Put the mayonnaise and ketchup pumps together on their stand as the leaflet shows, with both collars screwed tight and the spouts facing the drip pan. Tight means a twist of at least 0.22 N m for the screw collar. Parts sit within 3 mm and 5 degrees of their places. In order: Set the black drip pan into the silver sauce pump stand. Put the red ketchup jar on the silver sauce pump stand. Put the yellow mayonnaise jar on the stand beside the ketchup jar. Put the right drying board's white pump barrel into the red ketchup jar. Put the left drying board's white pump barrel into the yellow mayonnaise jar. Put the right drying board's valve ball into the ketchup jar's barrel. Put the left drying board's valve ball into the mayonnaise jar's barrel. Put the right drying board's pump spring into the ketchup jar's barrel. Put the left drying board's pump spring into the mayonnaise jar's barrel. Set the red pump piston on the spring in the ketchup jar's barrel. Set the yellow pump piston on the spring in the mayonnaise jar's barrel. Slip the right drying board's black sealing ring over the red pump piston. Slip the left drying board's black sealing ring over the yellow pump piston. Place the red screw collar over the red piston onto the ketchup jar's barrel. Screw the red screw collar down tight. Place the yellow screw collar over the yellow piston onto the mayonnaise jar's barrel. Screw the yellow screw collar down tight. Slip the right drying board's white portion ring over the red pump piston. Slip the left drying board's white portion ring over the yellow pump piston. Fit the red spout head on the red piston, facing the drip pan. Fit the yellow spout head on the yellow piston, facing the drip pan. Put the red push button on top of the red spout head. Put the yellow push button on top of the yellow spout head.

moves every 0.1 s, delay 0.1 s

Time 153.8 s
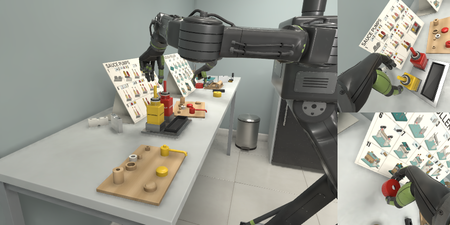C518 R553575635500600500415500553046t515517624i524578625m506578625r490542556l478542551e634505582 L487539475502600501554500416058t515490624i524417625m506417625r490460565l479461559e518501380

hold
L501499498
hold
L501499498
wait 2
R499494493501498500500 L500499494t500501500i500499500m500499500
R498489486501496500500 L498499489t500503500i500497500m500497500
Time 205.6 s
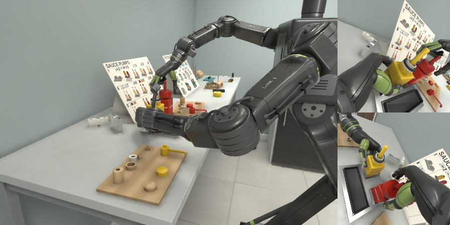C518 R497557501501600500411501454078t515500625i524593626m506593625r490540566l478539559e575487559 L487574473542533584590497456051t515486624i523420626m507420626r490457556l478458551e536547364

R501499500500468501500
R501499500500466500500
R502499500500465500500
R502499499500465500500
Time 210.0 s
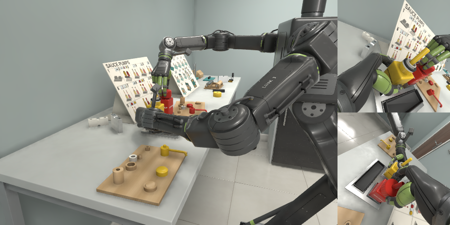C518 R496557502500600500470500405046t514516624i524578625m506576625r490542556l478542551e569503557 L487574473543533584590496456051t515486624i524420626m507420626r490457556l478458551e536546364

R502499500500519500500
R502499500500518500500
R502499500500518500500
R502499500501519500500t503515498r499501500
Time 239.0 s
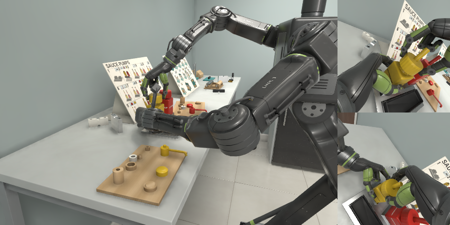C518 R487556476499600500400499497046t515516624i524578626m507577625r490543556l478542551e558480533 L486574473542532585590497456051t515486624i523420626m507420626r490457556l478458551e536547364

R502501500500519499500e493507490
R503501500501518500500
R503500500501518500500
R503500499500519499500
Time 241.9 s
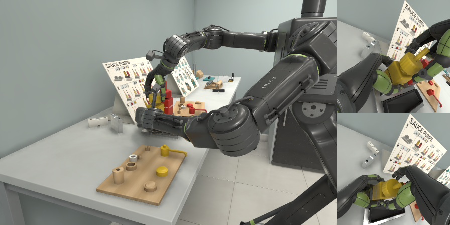C518 R488556475500600501427500569074t515502624i524592626m506592626r490541561l478540555e550500522 L486574473542532585590496456051t515486624i523420626m507419626r490457556l478458551e536546364

R501498501499466500500t500501500r500500502l500500502
R501499501500466500500e510499528
R502499500500466500500e510499525
R502498500499467500500r500500502l500500502e511502525
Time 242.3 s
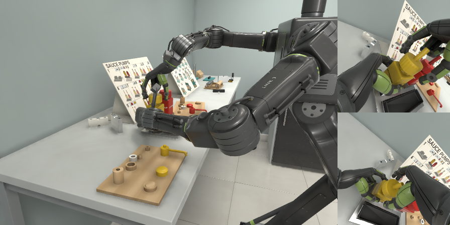C518 R487556475500600501403500525073t515503624i524591626m506591625r490541563l478539558e554499534 L486574473542533585590496456051t515486624i523420626m507419626r490457556l478458551e536546364

R501499501499467500500r500500502e510505522
R501499502499466500500
R501499501500466500500r500499502
R501499501500466501500
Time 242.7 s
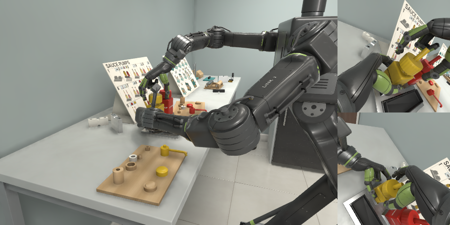C518 R487556475500600500403500475073t515503624i524591626m506591625r490541565l478539559e558501543 L486574473542533585590496456051t515486624i523420626m507419626r490457556l478458551e536546364

R501499501499466501500
R502499501499466500500
R502499501500466500500
R501499501500466500500
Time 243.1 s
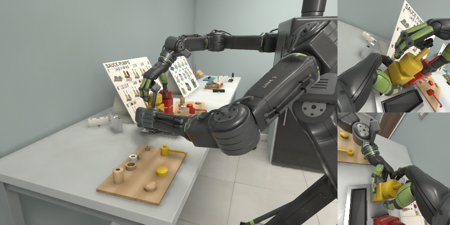C518 R487556475500600500427500432073t515503624i524591626m506591625r490540566l478540559e559507544 L486574473542533584590496456051t515486624i523420626m507419626r490457556l478458551e536546364

R501499500500465500500
R502499499500465500500
R502499500500465501500
R502499500500466501500
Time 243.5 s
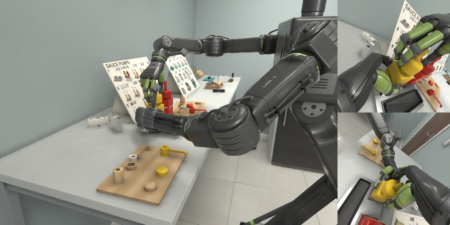C518 R487556475501600500469500405073t515503624i524591626m506591625r490540566l478540559e555512536 L486574473542533584590496456051t515486624i523420626m507419626r490457556l478458551e536546364

R502499500500470500500
R502499500500475500500t500503500i500497500m501497500
R502499501500482501500t500505500i500499500m500498500r500500499
R502498501500487501500i500497500m500496500
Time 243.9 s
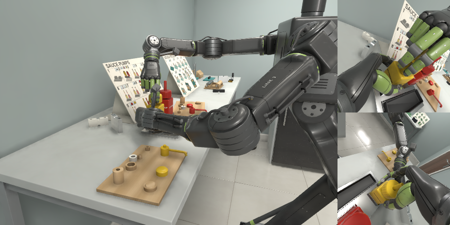C518 R487556475501600499510499401070t515504624i524590626m506590625r490540566l478540559e551512524 L486574473543532584590496456051t515486624i523420626m507419626r490457556l478458551e536546364

R501498502501493500500t500505500i500496500m500495500
R500499501m500495500
Ri500496500 Lt502480496m499512497
Rt500503500i500499500
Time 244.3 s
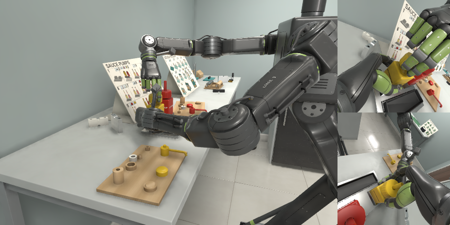C518 R487556475500600500519499402060t515510624i523586626m506584625r490540566l478540559e550511520 L486574473542532585590496456051t515486624i523420626m507419626r490457556l478458551e536546364

R502499501t500509500i500497500m500496500r500501499l501500499
Rt500509500i500491500m500489500r500500501l501500500
Rt500511500i500489500m500488500r500500501
Rt500498500i500488500m500493500
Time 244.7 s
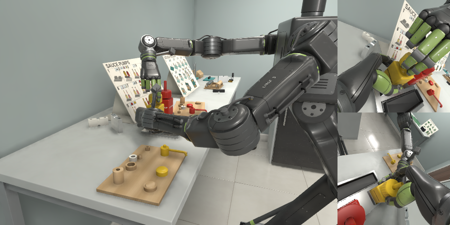C518 R487556475500600500519500402049t515515625i524580626m506578626r490540566l479540559e550511520 L486574473542533585590497456051t515486624i523420626m506420626r490457556l478458551e536546364

Rt500505499i500501499m500499499
Rt501513498i500499499m500498498r500500497l500500498
Rt501520497i499498499m500496498
Rt501517497i499495499m500494498l500500497
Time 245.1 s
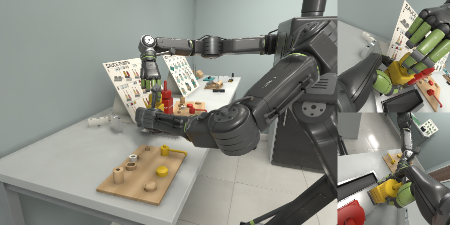C518 R487556475500600500519500402048t515516624i524579625m506578625r490540565l479540558e550511520 L486574473542532585590497456051t515486624i523420626m506420626r490457556l478458551e536546364

Rt501516497i499492499m500491498r500500497
Rl501500498
Rr500500497l501501498
Rr500500497l500501498
hold
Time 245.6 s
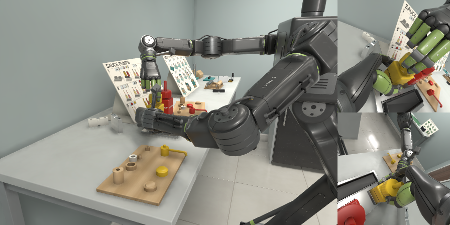C518 R487556475500600500519500402046t515517624i524579625m506578625r491540561l479540555e550511520 L486574473542532585590497456051t515486624i523420626m506420626r490457556l478458551e536546364

Rr500500497l500500498
R503499500500503500500
R503499500500505500500r499501498l500501498
R503499501500508500500e503500512
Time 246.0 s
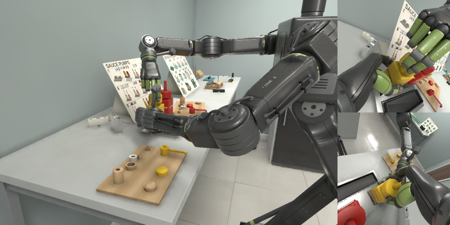C518 R487556475501600500515500401046t514516624i524578625m506578625r491540558l479541553e550511522 L486574473542532585590497456051t515486624i523420626m506420626r490457556l478458551e536546364

R502499501500512501500e504500517
R502499501500515501500t503517497r500502499l500501499e507502520
R502499501499517500500e508502520
R502499501499518500500
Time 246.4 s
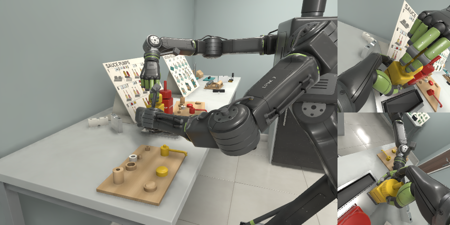C518 R487556475500600500498500400046t514516624i524578625m506577625r490542557l478542552e552511528 L486574473542533585590497456051t515486624i523420626m506420626r490457556l478458551e536546364

R503499500500518500500
R503499500500518500500
R502499501499519500500
R502499501499518500500
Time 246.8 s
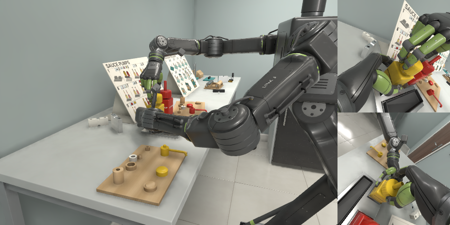C518 R487556475500600500468500405046t514517624i524578625m506578625r490542556l478542551e556511538 L487574473542532585590497456051t515486624i523420626m506420626r490457556l478458551e536546364

R502499501500518500500
R502499500500518500500e505491510
R502499501500519500500
R502498501500519500500
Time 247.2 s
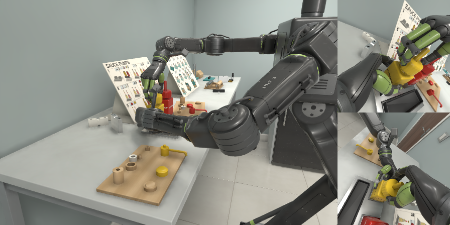C518 R487556475500600499444500417046t514517624i524578625m506578625r490542556l478542551e559508543 L486574473542532585590497456051t515486624i523420626m506420626r490457556l478458551e536547364

R502498500500518500500
R502499500500518500500
R502499501500518500500
R502499501500519500500
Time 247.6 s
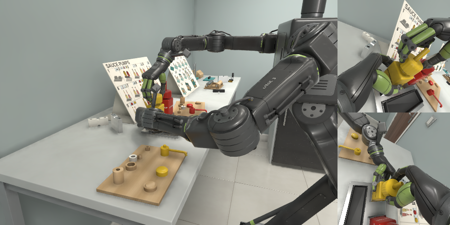C518 R487556475500600499424500435046t515517624i524579625m506578625r490542556l478542551e560504545 L487574473542532585590497456051t515486624i523420626m506420626r490457556l478458551e536547364

R502499500500519500500
R502499500501518500500e498489496
R502499500501518500500
R502499500500519500500
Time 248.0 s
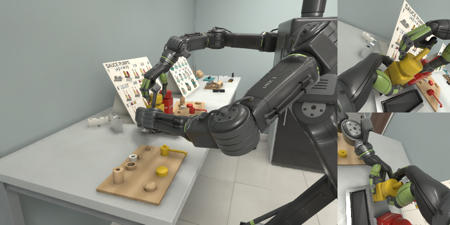C518 R487556475500600500409500458046t515517624i524579625m506578625r490542556l478542551e559500544 L487574473542533584590497456051t515486624i523420626m506420626r490457556l478458551e536546364

R502499500500519500500
R503499500500518500500
R502499500500518500500
R502499500500518500500
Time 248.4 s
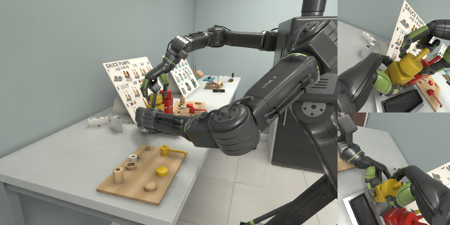C518 R488556476499600500401499485046t515517624i524579625m506578625r490542556l478542551e558499541 L487574473542532585590497456051t515486624i523420626m506420626r490457556l478458551e536546364

R502499500500518499500e494495487
R502499500500518499500
R502499499500519500500
R502499499500519500500
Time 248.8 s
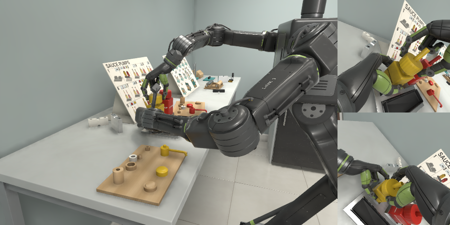C518 R488556475499600500401499512046t515517624i524579625m506578625r490542556l478542551e556497536 L486574473542533585590497456051t515486624i523420626m506420626r490457556l478458551e536547364

R502500500500518500500
R503499500500518499500
R503499500500518499500
R503499499500518500500
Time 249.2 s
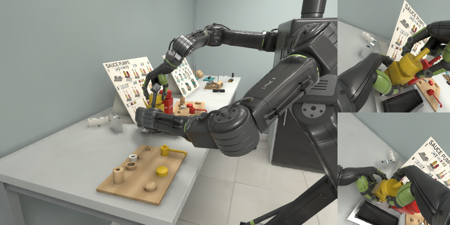C518 R488556475500600500406500535046t515517624i524579625m506578625r490542556l478542551e554497532 L486574473542532585590497456051t515486624i523420626m506420626r490457556l478458551e536547364

R502499499500518500500e494498482
R502499500500518499500
R502499500500518499500
R503500500500518500500
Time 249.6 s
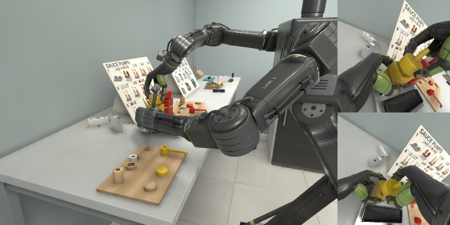C518 R488556475500600500421500562046t515517624i524579625m506578625r490542556l478542551e551497523 L486574473542532585590497456051t515486624i524420626m506420626r490457556l478458551e536547364

R503500500500518500500
R502499499500519499500
R501499499500518499500e496513482
R502500500500515500500
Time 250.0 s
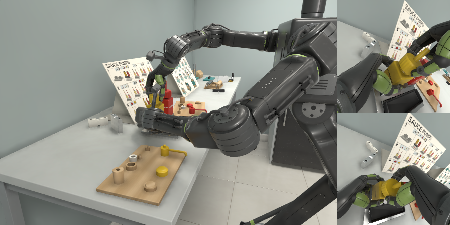C518 R488556475500600501441499581046t516517624i524579625m506578625r490542556l478542551e549500516 L486574473542532585590497456051t515486624i524420626m506420626r490457556l478458551e536547364

R502499500500513500500
R502499500500510500500
R502500500499507500500
hold
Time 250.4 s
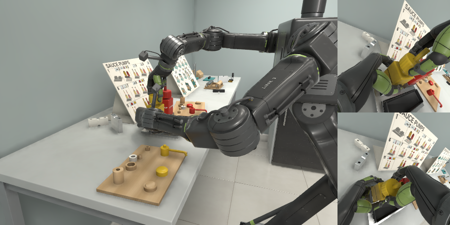C518 R488556475499600500454499589046t516517624i524579625m506578625r490542556l478542551e548502512 L486574473542532585590497456051t515486624i524420626m506420626r490457556l478458551e536547364

R502500500500501499500
hold
hold
Rt501512499i499494500m500493499
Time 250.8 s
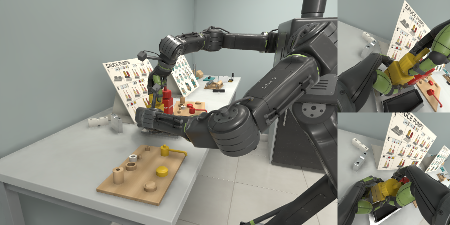C518 R488556475500600501455499589047t516517624i524580625m506578625r490542556l478542551e548502511 L486574473542532585590497456051t515486624i523420626m506420626r490457556l478458551e536547364

Rt500504500i500498500m500498500
R501499501t500499500i500501500m500501500
R500499501499499500500t500497500i500503500m500503500
R500499501500495500500t500495500i500505500m500505500
R501499501500490500500t500485500i500513500m500513500r500500503l501498502
R501498501500484500500t500488500i500509500r500499504l500499503
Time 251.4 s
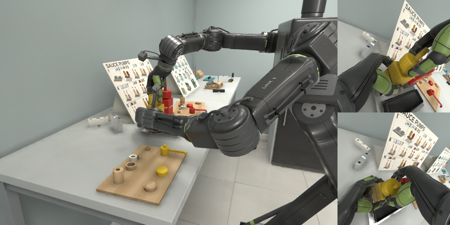C518 R488557475500600501451500587055t516513624i524584625m506582625r490542556l478542551e548502512 L486574473542532585590497456051t515486624i523420626m506420626r490457556l478458551e536547364

R502498501500478500500i500505500m500506500r500498507l501498505 Lt500479497m500512498
R502499501500472501500l500499503
R501499501499468501500t499500500i500499500r500500504e507496529
R501499501499466500500r500500502l500500502e509496531
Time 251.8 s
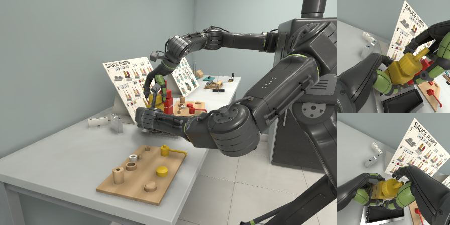C518 R488557475500600500419499559073t515503624i524591625m506591625r490540563l479540556e551500524 L486574473542532585590496456051t515486624i523420626m507419626r490457556l478458551e536547364

R502498501500465500500r500500502e510499530
R501498501500465500500e511501529
R501500501500465500500l500500502e511504526
R501498500499465500500r500500501l500499502e511504524
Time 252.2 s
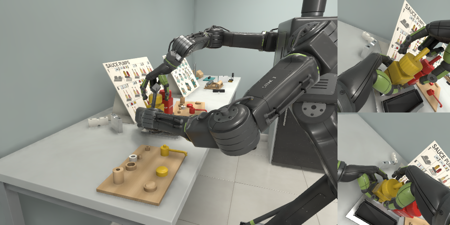C518 R487556475500600501402500518073t515503624i524591625m506591625r490540565l479540558e554500533 L486574473543532584590496456051t515486624i523420626m507419626r490457556l478458551e536546364

R502498500499465500500e510505520
R502498501499465500500e509505517
R502500501499466500500
R500498501499466500500
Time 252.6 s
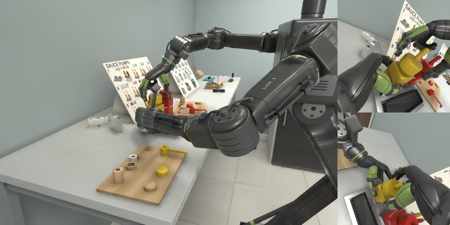C518 R488556475500600500408500460073t515503624i524591625m506591625r490540566l479539560e559502544 L486574473542533584590496456051t515486624i523420626m507419626r490457556l478458551e536547364

R501500501500465500500
R501499501500464501500
R502499501500465501500
R502499500500465500500
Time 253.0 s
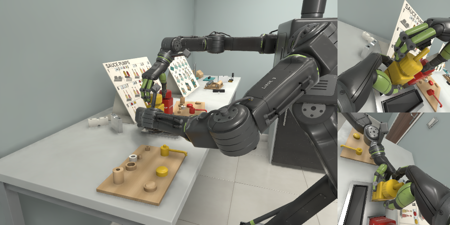C518 R487556475500600500439500421073t515503624i524591625m506591625r490540566l479539560e559508544 L486574473543533584590496456051t515486624i523420626m507419626r490457556l478458551e536547364

R502499499500464500500
R501499499500464500500
R501499500500466500500e487502468
R502499501500470501500e487497468
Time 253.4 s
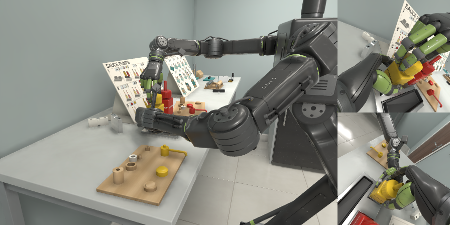C518 R487556475501600500487500401073t515503624i524591625m506591625r490540566l479539560e554512533 L486574473543533584590496456051t515486624i523420626m507419626r490457556l478458551e536546364

R502498501500474501500e488496468
R502499501500480500500t500505500i500497500m500498499r500500499e490497470
R502499501501487500500i500495500m500495500r499500500 Lt502480496
R501497501501493501500t500505500i500495500m500495500r499500500
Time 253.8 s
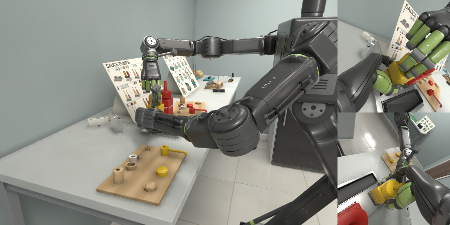C518 R487556475500600499517499401067t515506624i524588625m506589625r490540566l479539560e550511523 L486574473543532584590496456051t515486624i524420626m507419626r490457556l478458551e536546364

R500500502t500504500i500495500m500495500r500500501
R500499502500500500500t500504500i500498500m500499500r501500500
Rt501510500i499496500m500496500r500500498l501500498
Rt500503500i500498500m500498500r500500499l501500500
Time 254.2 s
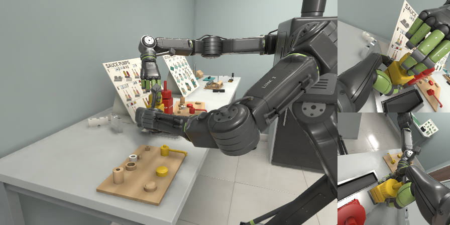C518 R487556475500600500519500402059t515510624i524584625m506585625r490540566l478539560e550511521 L486574473542533584590496456051t515486624i524420626m507419626r490457556l478458551e536546364

Rt500507500i500495500m500495500r500500498l500500498
Rt500498500i500490500m500491500r500500501l500500501
Ri500488500m500488500
Rt500502500i499500500m500501500
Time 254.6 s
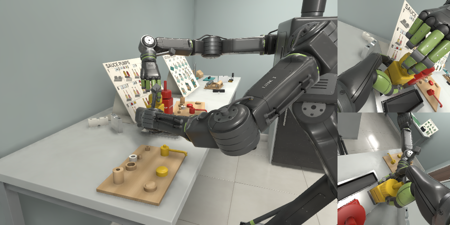C518 R487556475500600500519500402049t515512625i524577626m506577626r490540565l479539559e550510520 L486574473542532585590497456051t516485624i524419626m507419626r490457556l478458551e536546364

Rt500512499i499501500m500502500r500500499l500500499
Rt501520497i499499499m500500498r500500497l501500497
Ri500494499m500495498
Ri500490499m500491498r500500497l501501497
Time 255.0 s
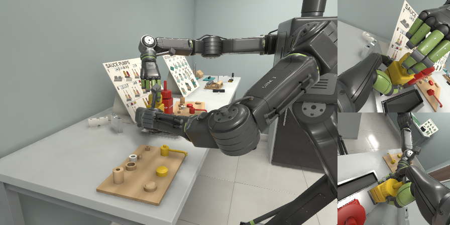C518 R487556475500600500519500402047t515517624i524580625m506580625r490540563l479539557e550510521 L486574473542533585590497456051t515485624i524419626m507419626r490457556l478458551e536546364

Rr500500497
Ri499490499l500500498
Rt501516498r500500497l500500498
Rl500500498
R503499501500503500500
R503499500500506500500i499492499r500501498l500501498
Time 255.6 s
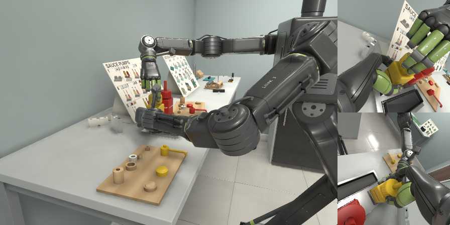C518 R487556475500600500517500402047t515516624i524578626m506578625r490540559l479540553e550511521 L486574473542532585590497456051t515485624i524419626m507419626r490457556l478458551e536546364

R503499500500509500500
R502499501500511500500
R502500501500515500500t502517497r500501498l500501499
R502500501500518501500
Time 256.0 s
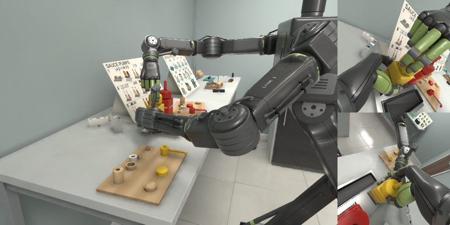C518 R487556475501600500501500400047t514516624i524578626m506578625r490541557l479541552e552512528 L486574473542533585590497456051t515485624i524419626m507419626r490457556l478458551e536546364

R503499501499519501500e507500522
R503499501499519500500r499502499
R502499501500518500500
R502499501500518500500
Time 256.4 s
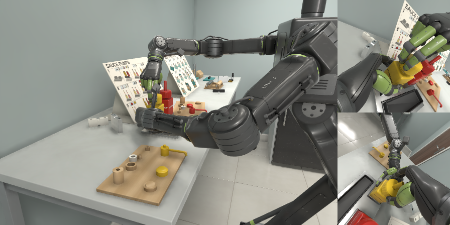C518 R487556475500600500473500404047t514516624i524578626m506578625r490543556l478542551e556511537 L486574473542533585590497456051t515485624i524419626m507419626r490457556l478458551e536547364

R502499501500519500500
R502500501500519500500
R502499501500519500500
R502499501500518500500t504516498e504489508
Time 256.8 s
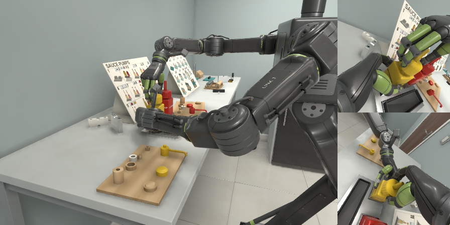C518 R487556475500600500451500413047t514516624i524578626m506578625r490543556l478542551e558510541 L486574473542533584590497456051t515485624i524419626m507419626r490457556l478458551e536547364

R502499501500518500500e504488506
R502499501500519500500
R502499500500519500500
R502500501500519500500
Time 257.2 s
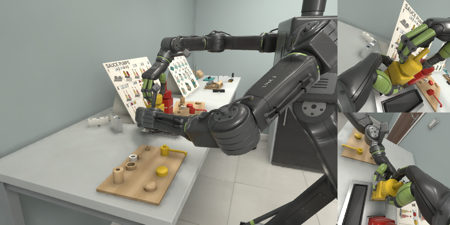C518 R487556476500600500426500432047t516516625i524578625m506578625r490543556l478542551e560505545 L486574473542532584590497456051t515485624i524419626m507419626r490457556l478458551e536546364

R503499500500519500500
R502499500500519500500
R502499500500519500500t501516497i499491499
R502499500500519500500e497492494
